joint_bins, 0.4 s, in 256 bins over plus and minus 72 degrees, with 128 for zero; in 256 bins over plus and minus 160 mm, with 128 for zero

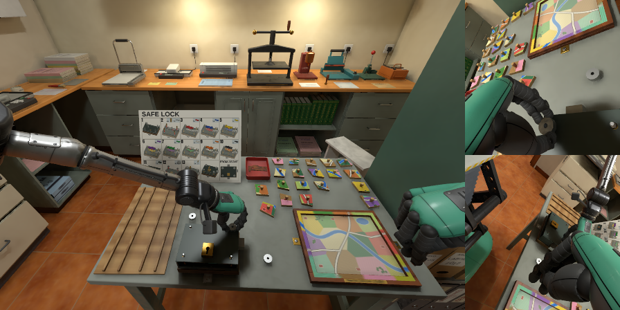R joints 7 55 18 129 105 -105 -48, 297 -261 1082, 0 0 -100, -2 100 0, 0, tips 15 59 118, 24 48 125, 5 40 120, -10 42 60, -21 41 54. L joints 105 35 -134 105 76 -15 19, 446 49 879, 0 0 -100, -50 87 0, 16, tips 16 -31 124, 24 -62 126, 6 -62 125, -10 -43 56, -22 -42 51. Torso joints 324. Base. Head 6 34. Camera 111 9 1395, 80 9 -60, 11 -99 -1

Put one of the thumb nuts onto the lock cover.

128 128 128 128 128 128 128 0 128 128 128 128 128 128 128 128 128 128 128 128 128 128 128 106 137 158 115 180 102 37 4 128 128 128 128 129 128 128 128 128 128 128 128 128 128 128 127 128 128 128 128 128
